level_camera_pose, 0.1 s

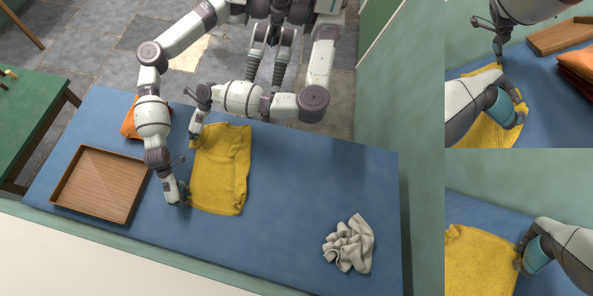R -179 1034 200, 42 91 -4, -11 0 -99, 5, tips 23 39 152, 24 75 153, 9 54 91. L -166 1032 528, -20 98 3, 16 0 99, 9, tips 22 -37 152, 24 -77 153, 9 -54 91. Base. Camera 1053, -2 92 40, 100 2 0
R455758300542591496489500401005t500500500i500500500m500500500 L458758382480598503516500599009t500500500i500500500m500500500 B500500500

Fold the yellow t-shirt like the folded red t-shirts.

R455759300542591496489500401000t501517495i502484495m500500496 L458758382480598503516500599000t502481494i503518494m500500496
